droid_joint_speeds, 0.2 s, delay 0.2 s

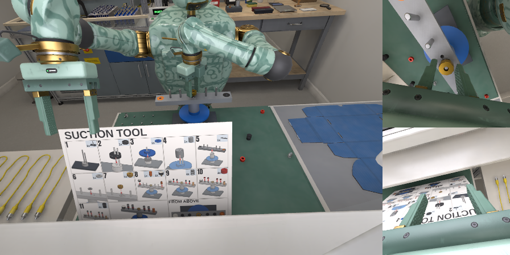R joints 133 26 -95 54 -121 103 -4, 723 -246 335, 50 -2 -87, -1 -100 2, 75. L joints 108 9 -69 114 -132 138 102, 375 -6 180, 0 0 -100, -74 67 0, 35. Torso joints 194. Base. Camera 986 -5 577, -72 -2 -70, 2 100 -5

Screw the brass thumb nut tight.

[0.00, 0.00, 0.00, 0.00, 0.00, 0.00, 0.00, 0.32, 0.00, 0.00, 0.00, 0.00, 0.00, 0.00, 0.00, 1.00, 0.000, 0.000, 0.000, 0.00]
